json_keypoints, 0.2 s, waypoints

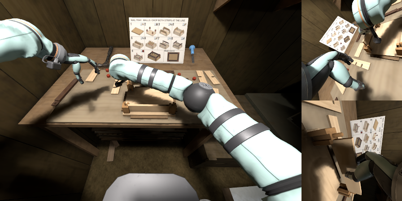R 592 23 99, 4 -59 -80, 100 1 4, 4, tips 13 30 104, 20 46 105, 5 47 105. L 515 269 183, 1 -1 -100, -87 50 -1, 66, tips 12 0 105, 20 -79 105, 6 -79 105. Base. Head 1 42. Camera 154 3 462, 63 1 -77, 1 -100 0
{"right": {"points": [587.1, 94.4, 195.3, 580.0, 23.0, 98.3, 603.6, 23.3, 99.3], "thumb": [12.6, 30.3, 104.2], "index": [20.3, 46.3, 105.3], "middle": [4.9, 46.8, 105.3]}, "left": {"points": [514.0, 269.6, 303.3, 477.5, 290.3, 182.9, 551.9, 247.3, 183.7], "thumb": [12.5, -0.1, 104.5], "index": [20.2, -78.6, 105.3], "middle": [5.7, -78.8, 105.3]}, "base": [0.0, 0.0, 0.000], "head": [0.009, 0.733]}

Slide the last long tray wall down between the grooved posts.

{"right": {"points": [587.0, 92.0, 193.0, 581.6, 21.5, 95.6, 601.6, 21.7, 96.4], "thumb": [14.0, 48.3, 97.2], "index": [17.8, 36.7, 101.4], "middle": [4.7, 38.2, 100.9]}, "left": {"points": [513.8, 269.7, 303.4, 477.1, 290.5, 183.0, 552.1, 247.3, 183.7], "thumb": [12.5, -0.3, 104.5], "index": [20.2, -78.2, 105.3], "middle": [5.6, -78.4, 105.3]}, "base": [0.1, 0.0, 0.000], "head": [0.011, 0.733]}
